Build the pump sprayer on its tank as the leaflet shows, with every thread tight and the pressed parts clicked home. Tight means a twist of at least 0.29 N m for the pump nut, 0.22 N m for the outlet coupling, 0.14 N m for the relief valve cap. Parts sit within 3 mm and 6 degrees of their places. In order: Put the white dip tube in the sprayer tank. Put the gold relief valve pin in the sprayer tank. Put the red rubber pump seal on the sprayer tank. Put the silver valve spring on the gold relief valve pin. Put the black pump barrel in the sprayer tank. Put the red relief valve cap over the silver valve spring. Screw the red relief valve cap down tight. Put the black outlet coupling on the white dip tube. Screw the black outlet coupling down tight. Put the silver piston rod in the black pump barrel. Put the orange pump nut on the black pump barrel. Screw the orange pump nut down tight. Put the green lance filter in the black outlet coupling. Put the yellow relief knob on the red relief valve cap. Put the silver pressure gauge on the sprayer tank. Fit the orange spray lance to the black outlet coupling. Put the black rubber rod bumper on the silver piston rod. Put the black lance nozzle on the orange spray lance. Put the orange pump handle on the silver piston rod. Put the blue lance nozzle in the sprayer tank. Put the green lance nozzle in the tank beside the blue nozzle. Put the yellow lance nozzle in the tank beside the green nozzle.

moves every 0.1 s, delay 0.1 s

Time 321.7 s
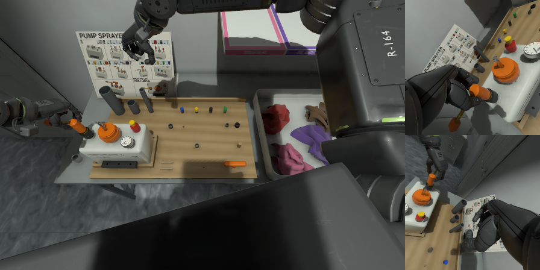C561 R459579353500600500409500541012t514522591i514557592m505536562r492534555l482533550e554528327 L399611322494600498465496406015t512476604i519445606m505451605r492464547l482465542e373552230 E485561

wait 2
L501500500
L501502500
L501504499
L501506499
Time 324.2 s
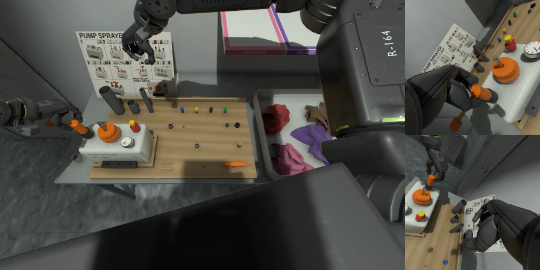C561 R459579353500600500409500541012t514522591i514557592m505536562r492534555l482533550e554528327 L399611322494600498465496406019t512479604i520444606m505449605r492466552l482467546e374552231 E485561

Lr500500501
Ll500500501
Rt500498503i500503504m500500503 Li500504499r500500501
Rt500489510i500513511m499503518
Rt501477514i502524513m499521536
Rt499473510i503527508m499541538
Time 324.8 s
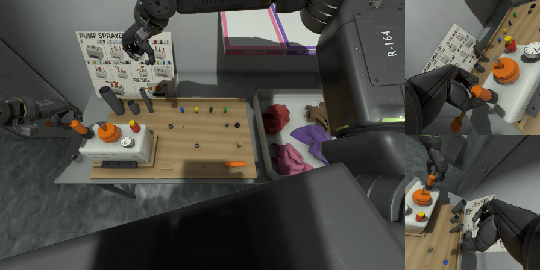C561 R459579353500600500409500541022t514516597i514565600m505537573r492534555l482533550e554528327 L399611322494600498465496406020t512479604i520444606m505449605r492466553l482467548e374552231 E485561

Rt499478503i504516502m501549524
Rt498489498i504507499m501532507
Rt499495498i503503499m501518500
hold
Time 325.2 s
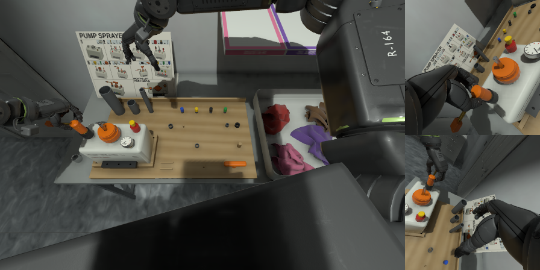C561 R459579353500600500409500541080t513491603i519588604m505586605r492534555l482533550e554528327 L399611322494600498465496406020t512479604i520444606m505449605r492466553l482467548e374552231 E485561

hold
Rt500499500 Lt501498500
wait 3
Lm500499500r500500501
Rt500504501i500497501m500499500
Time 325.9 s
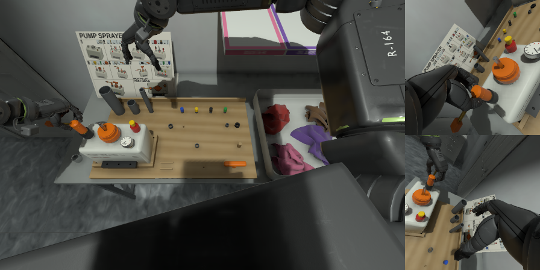C561 R459579353500600500409500541080t513489603i520589604m505590605r492534555l482533550e554528327 L399611322494600498465496406020t512479605i520444606m505448605r492466553l482467548e373552231 E485561

R511507496500499500500t500512501i500489501m500493500 Lt500499500i500502500m500499500
R523517493500498500500t500517501i500484501m500488500 L501498499t500501500i500499500m500501500r500500499
R537528485500496500500t500514500i500486500m500488500 L502490499i500499500m500499500r500500499
R544536478500494500500t500513500i500488500m500488500 L502480499t500502500i500498500m500498500
R547540470500493500500t500512500i500488500m500488500e544515495 L502469509501500499500t500503500i500498500m500497500
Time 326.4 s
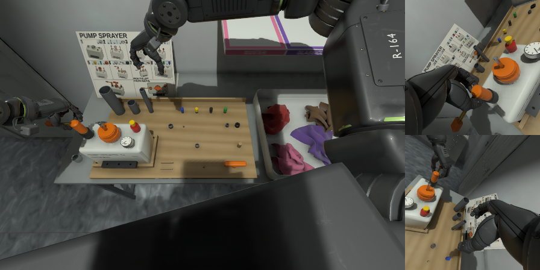C561 R467586350500600500408500538057t513506604i519573605m505578605r492534555l482533550e564532327 L399610322494600498465496406022t512480605i521443606m505448605r492466553l482467548e374552230 E485561

R548542466500493500500t500506500i500494500m500488500e542517493 L501463523501500496500t500504500i500495499m500494500
R549543464499492500500t500505500i500495500m500495500e544518490 L500464533501500495500t500506500i499493499m500490500r500500501l500500501
R550544464499491500500m500495500 L500470534501500496500t500503500i499495499r500500502
R551545466499491499500t500504500m500498500 L501480524501500498500
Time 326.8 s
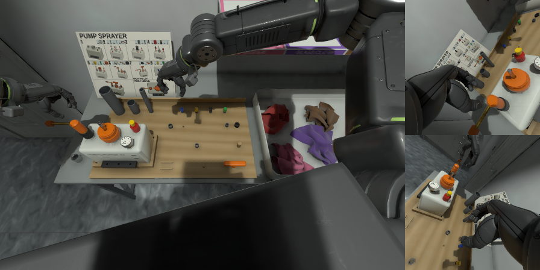C561 R483601339499600501405499530038t513515604i519564605m505566605r492534555l482533550e580538324 L399598330498600499465498406033t512485605i520437605m505440605r492466553l482467548e374549238 E485561

R553545470499490499500t500499500i501500500m500499500 L502489511501500499500l501500501
R554546475499490499500t500503500i500498500m500498500
R556546481499489500500t501513497i500493499m500493498r500500499l500500498 L501498499
R555547490500489500500t500501500i500499500m500499500r500500501l501500500
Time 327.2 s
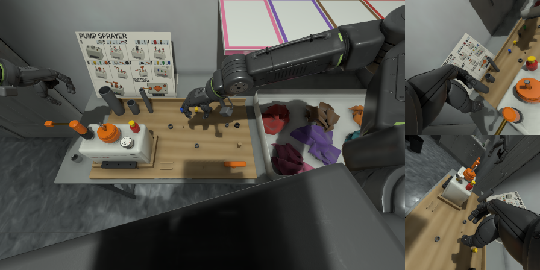C561 R501617329499600500402499518033t513517604i520562605m505563605r492534555l482533550e596547316 L399594334500600499465499406036t512485605i520436605m505436605r492466555l482467549e374549240 E485561

R554548499500488500500t499497500i500502500e531522475
R552548510500489499500m500503501r500500501l500500501e524526478
R551547520500489499500e516527483
R548544529500489499500
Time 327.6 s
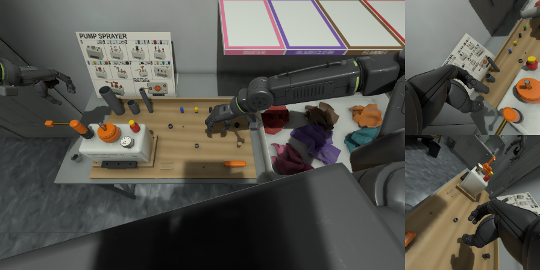C561 R522636331500600500400500503033t512517604i520562605m505563605r492534556l482533550e605555308 L399594335500600499465499406036t512485605i520436605m505436605r492466555l483467550e374549241 E485561

R544541537500488500500
R539540543501489500500
R534539547501489500500
R527536543501491500500
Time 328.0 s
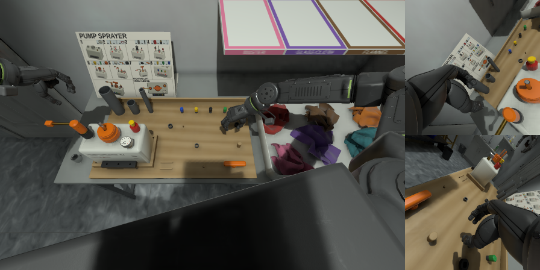C561 R535649343500600499400500491033t512516604i520563605m505563605r492534556l482533550e603565309 L399594335500600500465499406036t512485605i520436605m505436605r492466555l483467550e374549241 E485561

R519530534501492500500
R510520521
hold
hold
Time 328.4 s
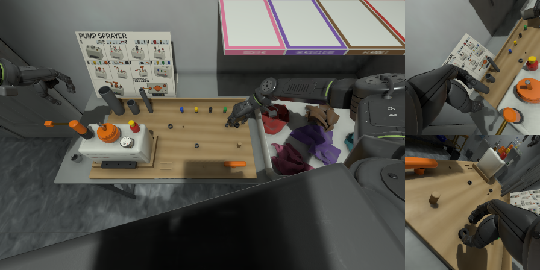C561 R542659354499600499401499483033t512516604i520563605m505563605r492534556l482533550e597572311 L399594335500600499465499406036t512485605i520436605m505436605r492466555l483467550e374549240 E485561

hold
R500499499
hold
hold
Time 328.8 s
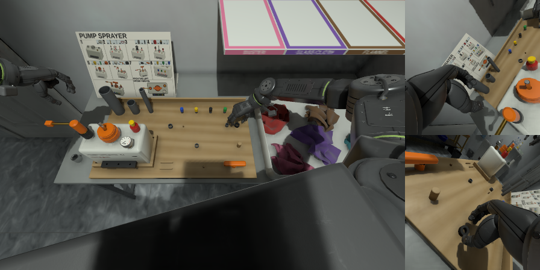C561 R542659355500600500401500483033t512516604i520563605m505563605r492534556l482533550e597572312 L399594335500600499465499406036t512485605i520436605m505436605r492466555l483467550e374549241 E485561

L500500499
L499500498
hold
hold
hold
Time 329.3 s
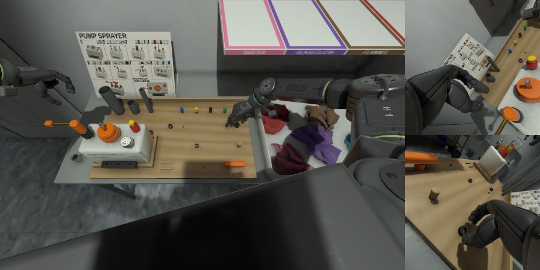C561 R542659355500600500401500483033t512516604i520563605m505563605r492534556l482533550e597572312 L398594335500600500465499406036t512485605i520436605m505436605r492466555l483467550e374549240 E485561

R501504498500499500500
R502509497501499500500
R502512497
R502511498
R501507499
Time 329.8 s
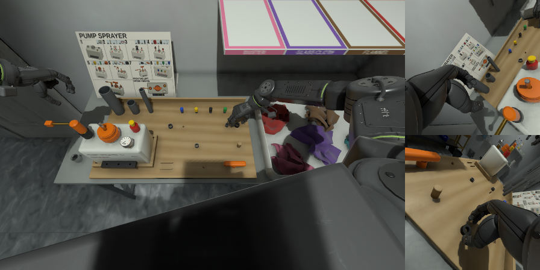C561 R542662355500600500402500482033t512516604i520563605m505563605r492534556l482533550e596574312 L398594335500600499465499406036t512485605i520436605m505436605r492466555l483467550e374549240 E485561

hold
hold
hold
Rt500502500i500498500m500497500
Rt500504500i500496500m500495500
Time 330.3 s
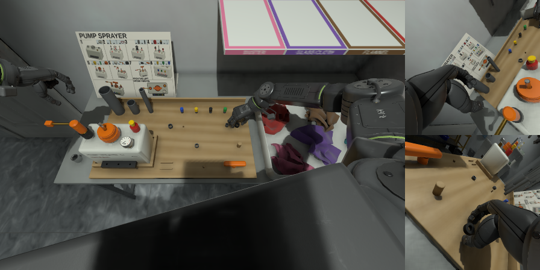C561 R542664355500600501402500482033t512517604i520562605m505562605r492534556l482533550e595574312 L398594335500600499465499406036t512485605i520436605m505436605r492466555l483467550e374549240 E485561

hold
Rt500504500i500496500m500495500
Ri500496500m500495500
Rt500503500i500496500m500495500
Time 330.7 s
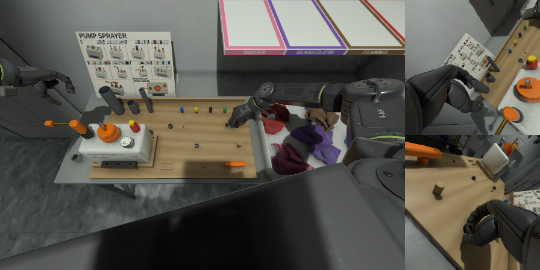C561 R542664355500600501402500482023t512521604i520557605m505556605r492534556l482533550e595574312 L398594335500600499465499406036t512485605i520436605m505436605r492466555l483467550e374549240 E485561

Rt500503500i500496500m500495500
Ri500496500m500495500
Rt500498500i500496500m500500499
R500499499i500496500
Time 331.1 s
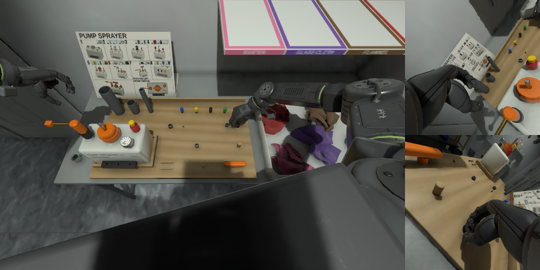C561 R542663355500600501402500482019t513521604i520553605m505553606r492534556l482533550e595574312 L398594335500600499465499406036t512485605i520436605m505436605r492466555l483467550e374549240 E485561

Ri500496500m500501499
R500498499i500495500
R500497499i500497500
R500494499t501506499i500499499m500499499r500500499e499495503
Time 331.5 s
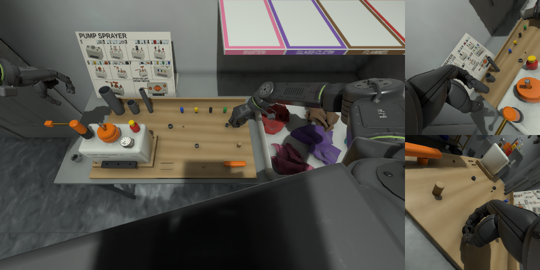C561 R542663355500600501402500482020t512519604i520549606m505554605r492534556l482533550e596574312 L398594335500600499465499406036t512485605i520436605m505436605r492466555l483467550e374549240 E485561

R500491499t501508499m500498500r500500498l501500498
R500487499t501507499r500500497
R499485499i499497499m500498500
R500488499t500505499i499495499m500497499r500500498l500500498
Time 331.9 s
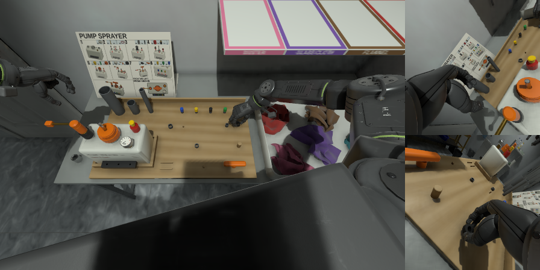C561 R542659355500600501402500482017t513522604i520551605m505553605r492534553l483533548e597571312 L398594335500600499465499406036t512485605i520436605m505436605r492466555l483467550e374549240 E485561

Rt500506499i499494499r500500498l500500498
Rt500507499m500496499r500500498
Rt501508498i499494498r500500498l500500498
Rt501509498m500496498r500500498
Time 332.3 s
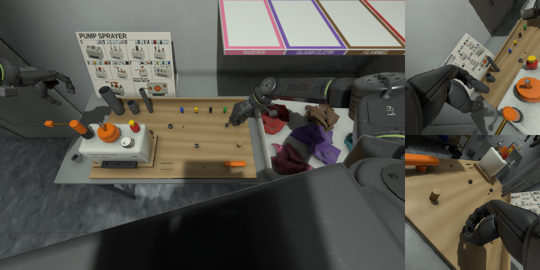C561 R542658355500600501402500482016t512522604i520549605m505552605r492533551l482533546e597570312 L398594335500600499465499406036t512485605i520436605m505436605r492466555l483467550e374549240 E485561

R499498497
R494492491r500501498l500501499
R487484482
R477477471
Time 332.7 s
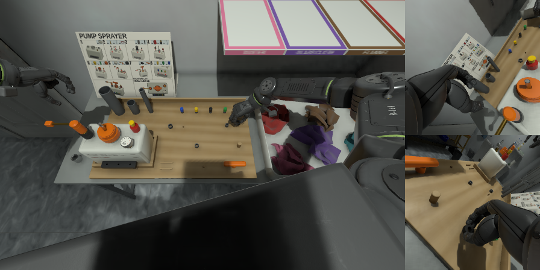C561 R540656352500600501402500482016t512522604i520549605m505552604r492534549l482534545e599569311 L398594335500600499465499406036t512485605i520436605m505436605r492466555l483467550e374549240 E485561

R467472462t502510498r499501499l500501499e509480498
R461471457500500501500t502511498m500496499e505480501
R457471455t502512497i499494498m500495498l500501499e499482505
R454472456t502513497r500501499e494482509
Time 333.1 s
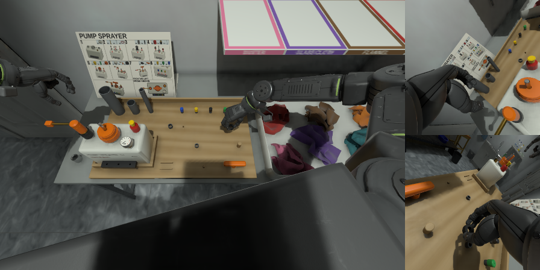C561 R527646339500600501402500482016t513522604i520549605m506552605r491535548l482535544e601562311 L398594335500600499465499406036t512485605i520436605m505436605r492466555l483467550e374549241 E485561

R452473458e487483514
R450473460500500501500r500501499l500500499e479483519
R448473463e471483523
R446473465e464485525
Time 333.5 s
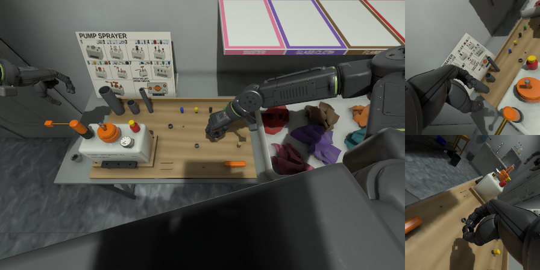C561 R510637325499600502402500482015t513523604i521549605m506552604r491536547l481535543e595555317 L398594335500600499465499406036t512485605i520436605m505436605r492466555l483467550e374549241 E485561

R444473468e460489525
R443474469499501502500 Le501497503
R443474471t501510497i498494498
R442473474t501511497
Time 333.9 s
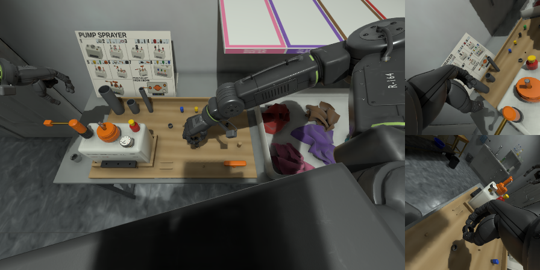C561 R488626313499600501402499483015t513522604i520549605m506552604r491536547l481535543e581552325 L398594335500600499465499406036t512485605i520436605m505436605r492466555l483467550e375548241 E485561

R442473479500500501500t501512497m499494498
R441472485
R440472490501500502500
R439473494
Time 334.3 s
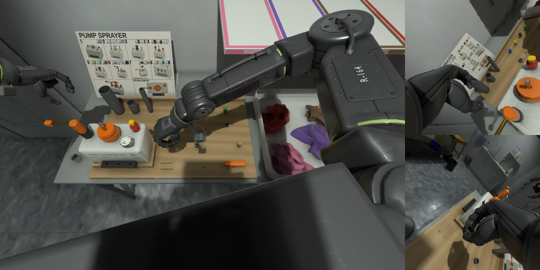C561 R469618309498600502402499483015t513523604i520549605m505552605r491536547l481535543e562551330 L398594335500600499465499406036t512485605i520436605m505436605r492466555l483467550e375547241 E485561

R439474498e442489502
R439475502
R439475507
R439476513501501502500
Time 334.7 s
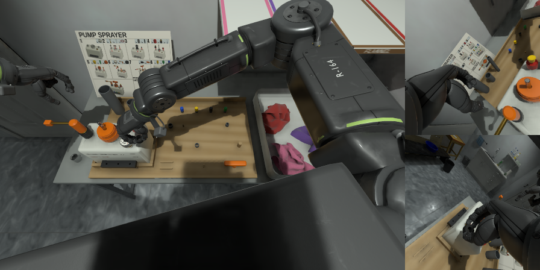C561 R445608309498600502402498482015t513523604i520549605m505552605r491536547l481535543e542547330 L399593335500600500465499406036t512485605i520436605m505436605r492466555l483467550e375547240 E485561

R440477519
R443482524
R447487526
R459495523e463520485
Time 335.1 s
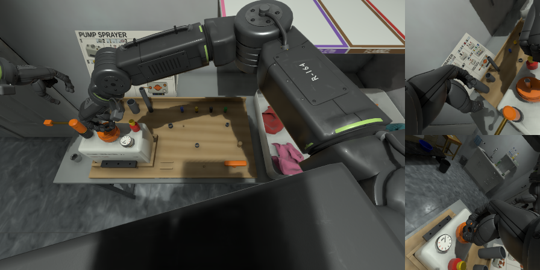C561 R426602316497600502402497483015t513523604i520549605m505552605r491536547l481535543e524548325 L399593335500600499465499406036t512485605i520436605m505436605r492466555l483467550e375547241 E485561

R474502518501501502500
R488505511
hold
Rt500510497i499495498m500495498
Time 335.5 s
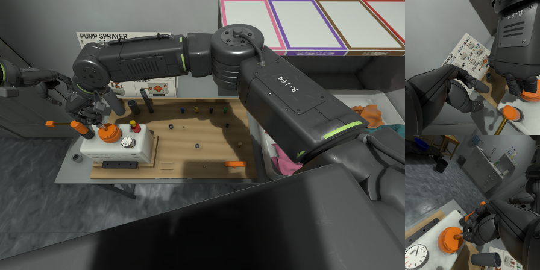C561 R419605321496600503401496484015t513523604i520549605m505552605r491536547l481535543e518554323 L399595335500600499465499406036t512485605i520436605m505436605r492466555l483467550e375548241 E485561

Rt499508498i499496499m500496498
hold
hold
Rt501508498
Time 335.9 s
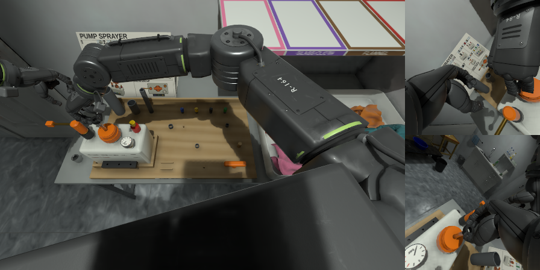C561 R419605321495600503401496484016t512522604i520549605m505552604r491536547l481535543e518555323 L399595335500600500465499406036t512485605i520436605m505436605r492466555l483467550e375548241 E485561

R502499500
R503499500
hold
hold
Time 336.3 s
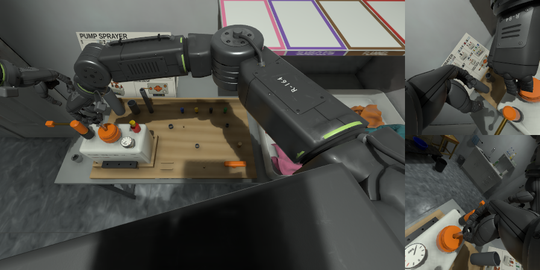C561 R419605321495600503401496484016t512522604i520549605m505552604r491536547l481535543e518555323 L399595335500600500465499406036t512485605i520436605m505436605r492466555l483467550e375548241 E485561

hold
R503500498498500499500
R504501497496500497500
R504501497
hold
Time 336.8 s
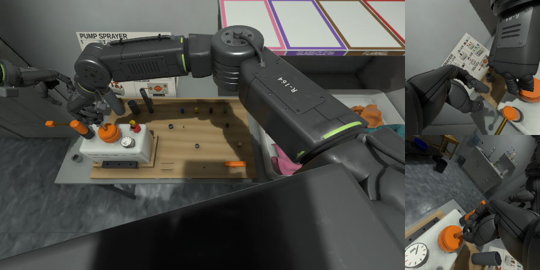C561 R420605320498600500401498484016t512522604i520549605m505552604r491536547l481535543e518555322 L399595335500600500465499406036t512485605i520436605m505436605r492466555l483467550e375548241 E485561

hold
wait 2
R503500498
R503502498
R503505498
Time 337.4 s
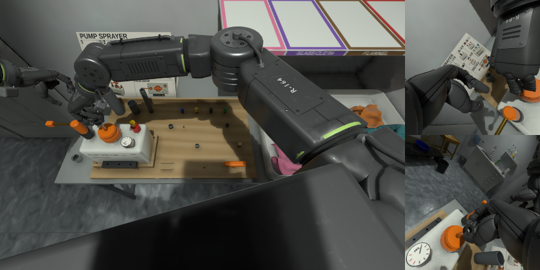C561 R420606320498600500401498484016t512522604i520549605m505552604r491536547l481535543e518555323 L399595335500600500465499406036t512485605i520436605m505436605r492466555l483467550e375548241 E485561

R502509499
R502512499e498514498
R502516499e498520497
R502518499
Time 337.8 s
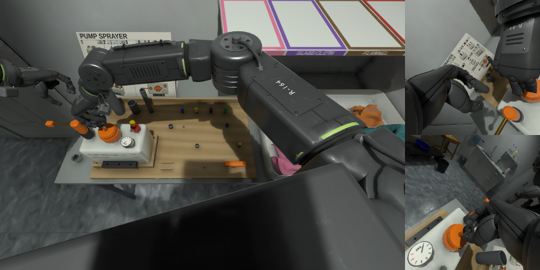C561 R421610320498600499401498484016t512522604i520549605m505552604r491536547l481535543e518559322 L399595335500600500465499406036t512485605i520436605m505436605r492466555l483467550e375548241 E485561

R502519499
R501517498
R501512498
hold
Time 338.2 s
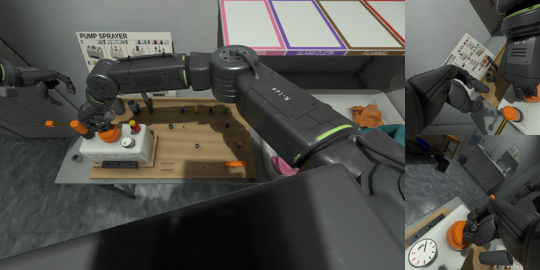C561 R420616320498600499401498484016t512522604i520549605m505552604r491536547l481535543e518564321 L399595335500600500465499406036t512485605i520436605m505436605r492466555l483467550e375548240 E485561

R502501499
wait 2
Lt500501500i500499501m500501500
Lt500506501i499493502m499508497
Lt500515501i496484501m499521483
Lt500521499i495479498m500526466
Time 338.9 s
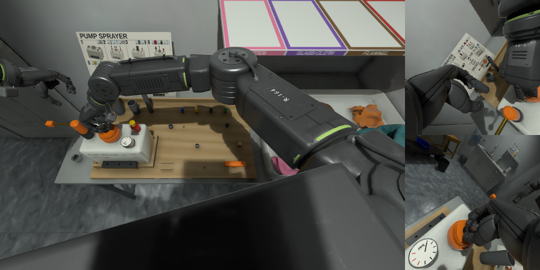C561 R420616320498600499401498484016t512522604i520549605m505552604r491536547l481535543e518564321 L399595335500600500465499406039t512488605i519431607m505441603r492466555l483467550e375548241 E485561

Lt501519498i495483497m500518466
Lm500505477
Li498496499m501500489
Lm500500495
